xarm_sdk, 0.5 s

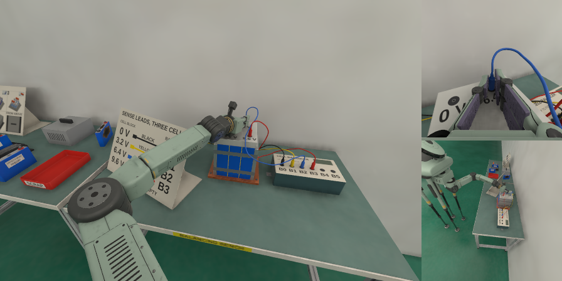R 961 156 234, 94 -26 -23, -26 -97 1, 12. Base. Head 21 32. Camera 239 32 569, 79 31 -52, 36 -93 0
arm.set_servo_cartesian([960.8, 156.1, 234.0, 176.7, -76.7, -11.8])
arm.set_gripper_position(82)
base.move(0.0, 0.0, 0.0)
head.move(21.1, 31.6)

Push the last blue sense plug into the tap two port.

arm.set_servo_cartesian([962.0, 156.5, 236.2, 177.5, -76.3, -12.1])
arm.set_gripper_position(183)
base.move(0.0, -0.1, 0.0)
